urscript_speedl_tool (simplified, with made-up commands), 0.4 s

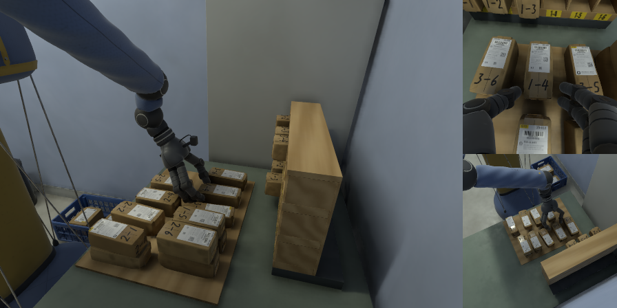R -84 455 632, 54 83 -13, -23 0 -97, 70, tips 0 -47 176, 15 46 178, -15 46 178. Base. Camera 503, 1 47 88, 100 -2 0

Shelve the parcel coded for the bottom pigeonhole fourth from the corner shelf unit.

speedl(in_tool([-0.001, -0.006, 0.001, 0.00, 0.00, 0.00]), a=5)
rq_move(149)
set_thumb([0.000, -0.010, 0.003])
set_index([0.000, 0.003, 0.001])
set_middle([0.000, 0.003, 0.001])
set_base([0.000, 0.000, 0.000])
